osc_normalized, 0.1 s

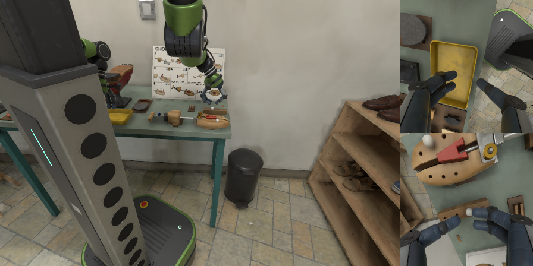R 493 -119 857, 0 -4 -100, -26 96 -4, 18, tips 0 -18 129, 12 17 131, -12 17 130. L 148 221 877, 15 8 -98, -85 -50 -17, 36, tips 0 27 145, 12 -25 146, -12 -26 146. Base. Camera -292 -503 1265, 72 42 -56, 52 -86 2

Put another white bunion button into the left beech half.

[0.001, -0.003, -0.033, 0.000, 0.000, 0.000, 0.72, 0.000, 0.000, 0.000, 0.000, 0.000, 0.000, 0.000, 0.000, 0.000, 0.000, 0.000, 0.000, 0.000, 0.000, 0.000, 0.43, 0.000, 0.000, 0.000, 0.000, 0.000, 0.000, 0.000, 0.000, 0.000, 0.000, 0.000, 0.000]
